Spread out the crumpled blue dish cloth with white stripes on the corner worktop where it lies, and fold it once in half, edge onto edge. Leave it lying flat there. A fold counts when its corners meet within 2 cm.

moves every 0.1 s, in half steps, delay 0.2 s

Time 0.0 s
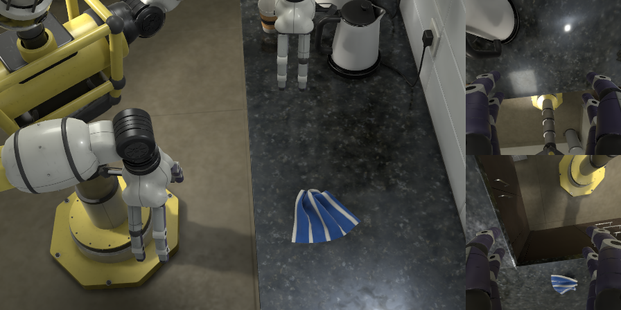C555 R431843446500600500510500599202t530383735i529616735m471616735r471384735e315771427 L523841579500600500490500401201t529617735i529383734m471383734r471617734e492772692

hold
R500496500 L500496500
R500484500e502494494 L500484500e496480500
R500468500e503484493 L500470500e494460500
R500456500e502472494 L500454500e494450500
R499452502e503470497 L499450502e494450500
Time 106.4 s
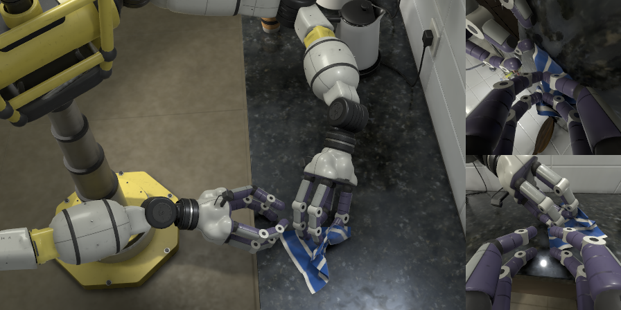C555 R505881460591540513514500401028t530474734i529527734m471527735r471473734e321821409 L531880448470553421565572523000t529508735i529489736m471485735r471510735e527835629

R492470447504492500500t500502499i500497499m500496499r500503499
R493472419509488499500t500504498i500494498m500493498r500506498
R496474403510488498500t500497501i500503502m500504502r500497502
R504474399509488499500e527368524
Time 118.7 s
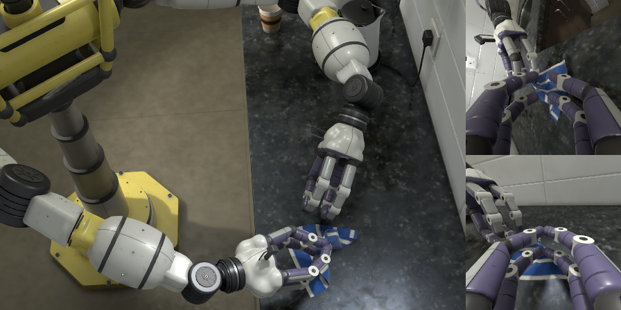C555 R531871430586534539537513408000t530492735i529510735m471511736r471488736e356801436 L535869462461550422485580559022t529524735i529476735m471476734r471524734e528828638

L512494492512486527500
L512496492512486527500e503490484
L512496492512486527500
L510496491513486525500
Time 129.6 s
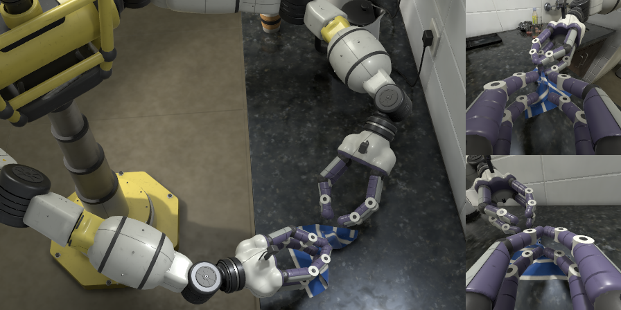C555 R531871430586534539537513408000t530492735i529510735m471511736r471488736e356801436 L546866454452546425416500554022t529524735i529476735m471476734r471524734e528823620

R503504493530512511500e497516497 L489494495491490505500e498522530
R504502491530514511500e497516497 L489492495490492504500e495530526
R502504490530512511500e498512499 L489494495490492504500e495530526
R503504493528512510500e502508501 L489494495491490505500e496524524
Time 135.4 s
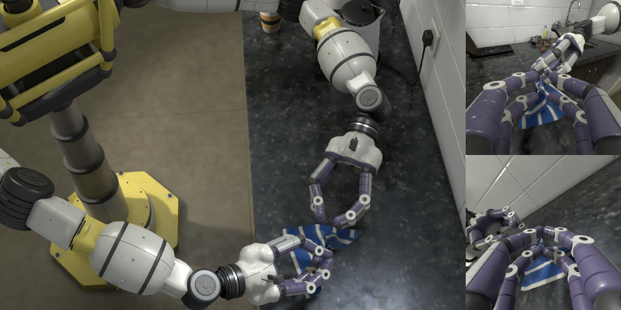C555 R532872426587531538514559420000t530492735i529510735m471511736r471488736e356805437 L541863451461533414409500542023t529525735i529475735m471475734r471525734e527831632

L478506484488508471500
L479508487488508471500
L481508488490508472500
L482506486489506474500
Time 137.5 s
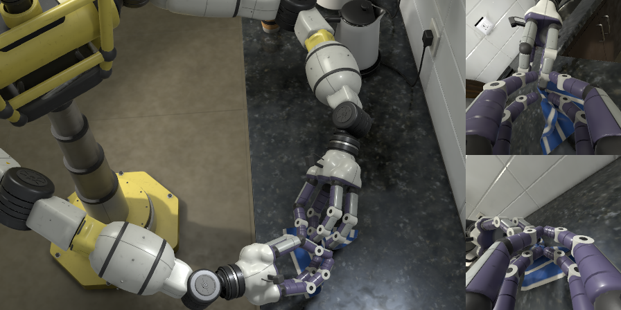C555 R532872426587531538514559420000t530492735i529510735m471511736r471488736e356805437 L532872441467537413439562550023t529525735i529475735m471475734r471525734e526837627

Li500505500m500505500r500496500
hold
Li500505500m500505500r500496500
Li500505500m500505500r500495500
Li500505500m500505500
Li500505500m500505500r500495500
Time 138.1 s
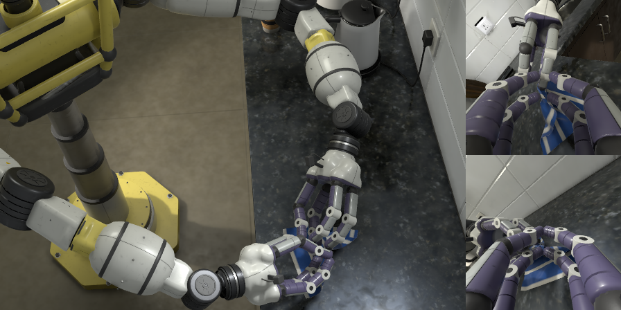C555 R532872426587531538514559420000t530492735i529510735m471511736r471488736e356805437 L532872441467537413439562550019t529525735i529480735m471480734r471521734e526837627

Li500506500m500505500r500495500
Li500505500m500505500r500495500
Li500501500m500505500r500495500
Lm500505500r500495500
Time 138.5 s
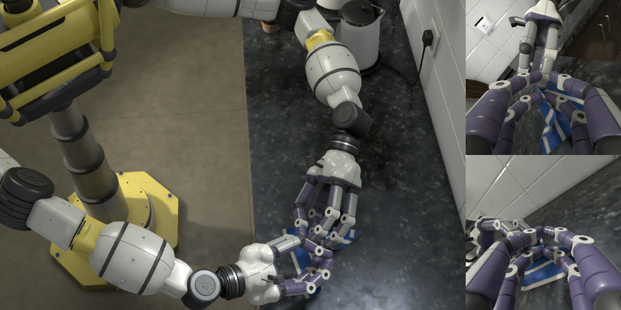C555 R532872426587531538514559420000t530492735i529510735m471511736r471488736e356805437 L532872441467537413439562550013t529525735i529486735m471486735r471516734e526837627

Lm500506500r500494500
Lm500508499r500493499
Lt500497499i500505498m500506497r500494497
Lt500494498i500510496m500511494r500489495
Lt500495498i500508497m500513495r500488495
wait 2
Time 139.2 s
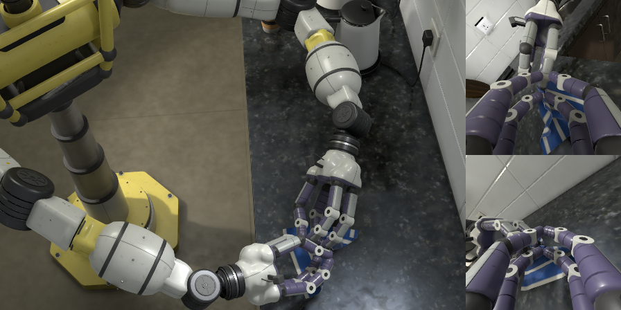C555 R532872426587531538514559420000t530492735i529510735m471511736r471488736e356805437 L532872441467537413439562550008t529523734i529489734m471488736r471513736e526837627

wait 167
R499500497t500523488i500466482m500464481r500536481
R498502495t500514492i500477488m500475487r500525487
R497502492t500498497i500497496m500496495r500505495
R493500491t500489499i500509499m500508498r500492498
R484496487t500489500i500511500m500510499r500490499
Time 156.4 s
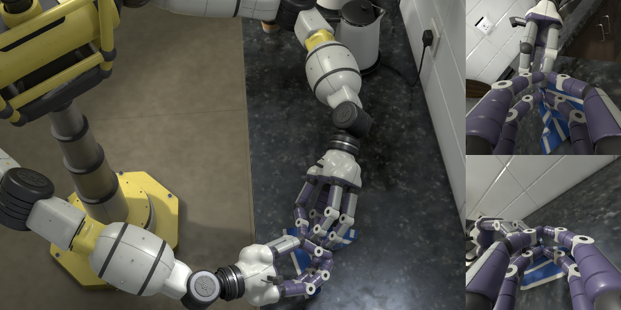C555 R532872426587531538514558420000t530491735i529510735m471512736r471488736e356806436 L532872441467537413439562549004t529520733i529491733m471489737r471514736e526837627

R472492484m500510500r500490500 Lr500487495
R465490485t500497501m500504501r500494501 L503498499t500499500i500502499m500513495
R461490490496498500500r500499500 Li500502499m500514494r500486495
R459490504488498497500 L508496497503500499500t500498500i500503499m500515494r500485494
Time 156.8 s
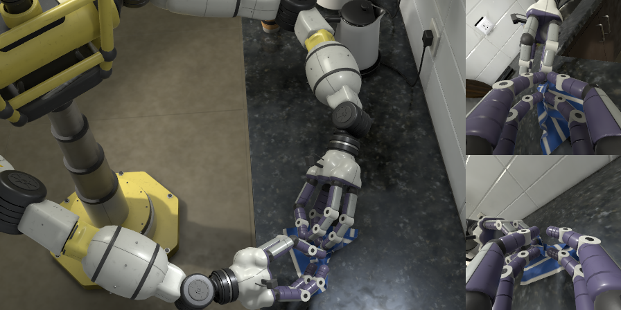C555 R527871423588531537513558420016t530479734i529520734m471521734r471479734e353803433 L532872441467537413439562550000t529520733i529494732m471489737r471514736e526837627

R455492518482498497500r500501500 L511496494504498500500t500497499i500504498m500516493r500483493
R452492525477498497500 L514492493504498500500t500499502i500499503m500505498r500496498
R453492530476498496500 L515496495505498498500t500499502
R454494532476496496500 L518494494503498497500t500498501i500500502
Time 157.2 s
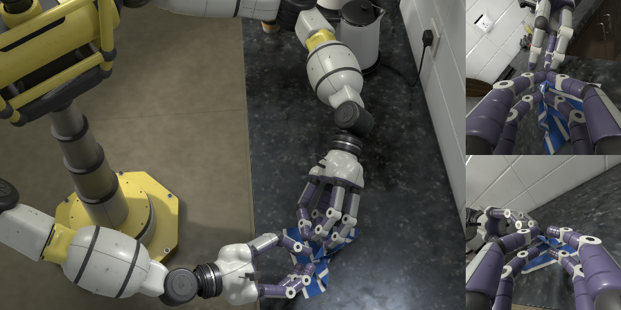C555 R518870424589532533514549414017t530479735i529521735m471521735r471478734e342794424 L534871440468539414439561550000t529518733i529495732m471489737r471514736e526836626

R454494532477496497500 L514492493503498497500t500495500
R455494533477496499500 L514496493505496498500t500495500
R459498539477496499500 L517496492505496498500t500494500
R473504549479496498500 L517496492504498495500t500493499
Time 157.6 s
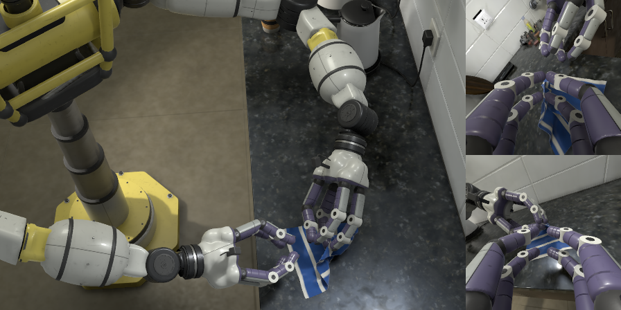C555 R508868431590536526515531406017t530479735i529521735m471521735r471479734e328788414 L537870439470542414439561551000t529516735i529494735m471489737r471515736e527833624

R486510559481498499500 L517502492504500495500t500493499
R493512569481500499500 L519504491504500495500t500492499
R495510569483500499500 L521500492505500493500t500492499
R495510569483500499500 L517500490507500494500t500490495i500514494m500515493r500486494e502480479
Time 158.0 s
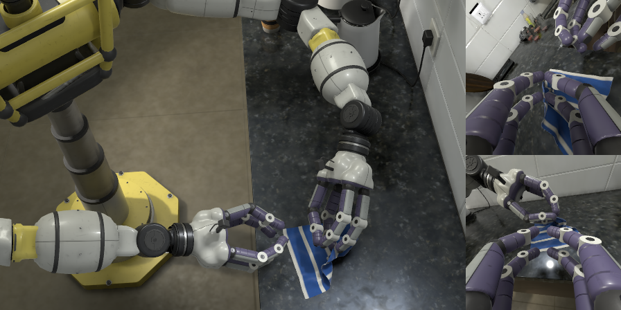C555 R503869442590539519515514402017t530479735i529521735m471521735r471479734e319792409 L541870437472546416440561553000t529513736i529491736m471489737r471515736e527831621

R497510564484500497500e501566498 L517502490507500494500t500482491i500527487m500528487r500473488e501478481
R497508542e501552498 Lt500475487i500538480m500538480r500462481
R499504513499498497500e498524499 Lt500475487m500538480
Re497506497 L500502500
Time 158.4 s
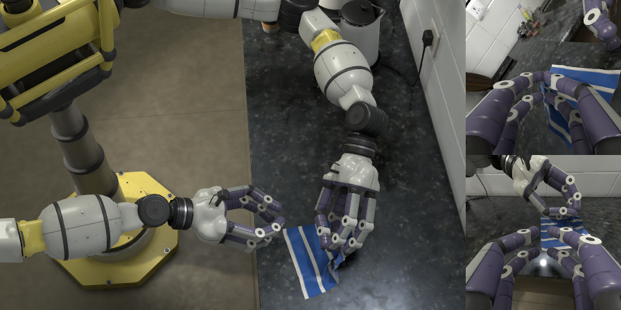C555 R502871456590541513514500401017t530479735i529521734m471521735r471479734e319803408 L545870435473550417443561555000t529510736i529491736m471489736r471514736e527828616

Li500536481
hold
R500498500500500500500
hold
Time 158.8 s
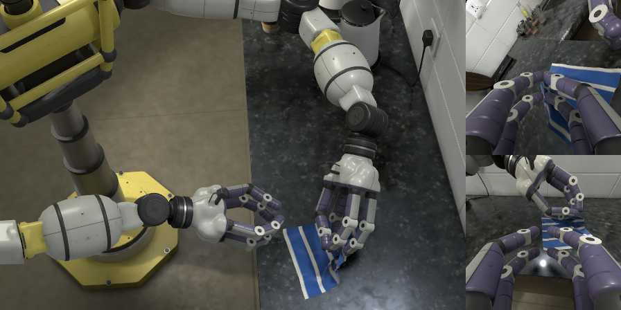C555 R502871456590540513515500401017t530479735i529521734m471521735r471479734e319806408 L545871435474550418443561555000t529510735i529491736m471490736r471514736e527828615

hold
L500500500
hold
hold
hold
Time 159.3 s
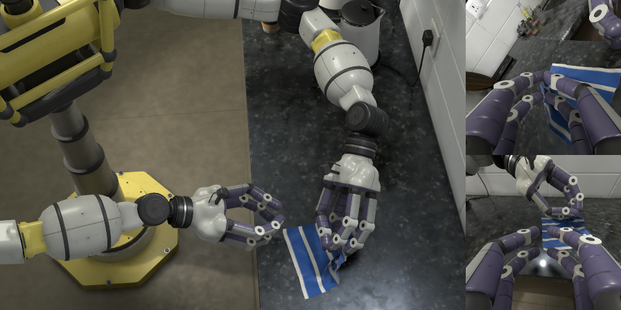C555 R502871456590541513515500401017t530479735i529521734m471521735r471479734e318806408 L545871435474550418443561555000t529510735i529491736m471490736r471514736e527828616

hold
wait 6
Le502482501
Le504468502
Le505464498
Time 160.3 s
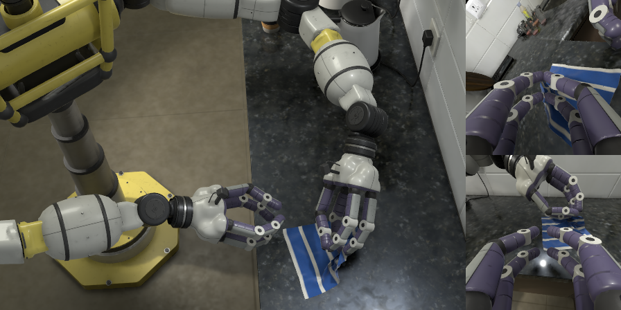C555 R502871456590541513515500401017t530479735i529521734m471521735r471479734e318806408 L545871435474550418443561555000t529510735i529491736m471490736r471514736e527828616

Le504464500
Le504460502
Le503464497
Le502472494
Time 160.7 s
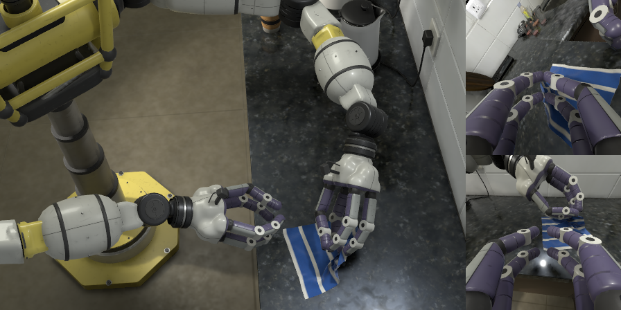C555 R502871456590541513515500401017t530479735i529521734m471521735r471479734e318806408 L545871435474550417443561555000t529510735i529491736m471490736r471514736e528821616

hold
hold
hold
hold
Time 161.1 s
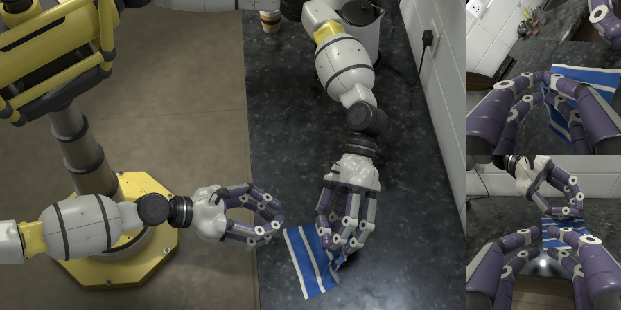C555 R502871456590541513515500401017t530479735i529521734m471521735r471479734e319806408 L545871435474550417443561555000t529510735i529491736m471490736r471514736e529815615

hold
hold
R521512513
R540524523
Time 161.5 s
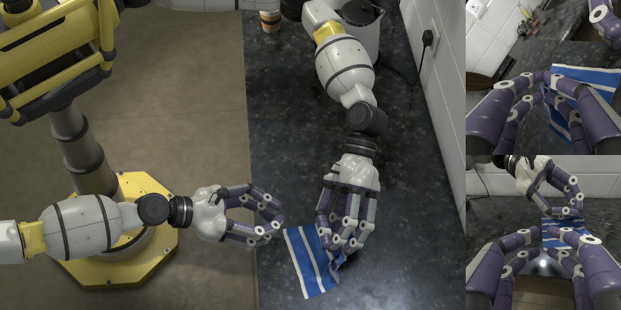C555 R502871456590541513515500401017t530479735i529521734m471521735r471479734e318806408 L545871435474550418443561555000t529510735i529491736m471490736r471514736e529815615

R547528528
R538528523
R522524516
R509524510e504546506
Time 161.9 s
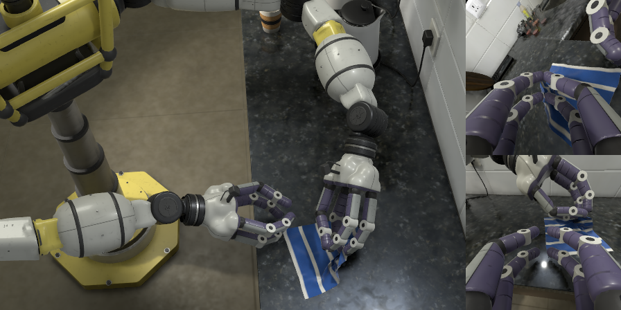C555 R510876461590541514515500401017t530479735i529521734m471521735r471479734e326809411 L545871435474550418443561555000t529510735i529491736m471490736r471514736e529815615

R501524503e497546501 L500502500
R496520500e492542499 L499502502499502497500e501498503
R492514499 L500506504498506490500
R492506494 L500508506494508484500
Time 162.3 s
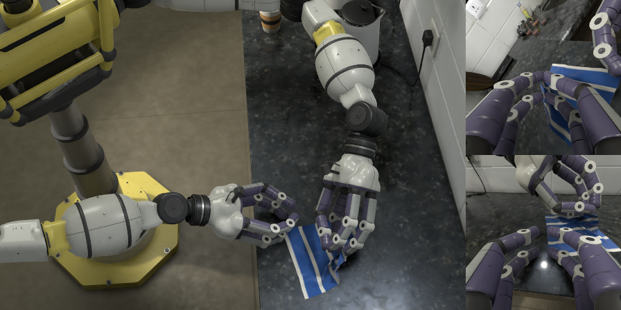C555 R512881462590541513515500401017t530479735i529521734m471521735r471479734e328816413 L545871435474550418443561555000t529510735i529491736m471490736r471514736e529816615

R489506491 L497516507494510482500
R489506491 L499516508493512480500
R488504493 L497514507495512481500
R488504493r500501501 L497516507495510481500
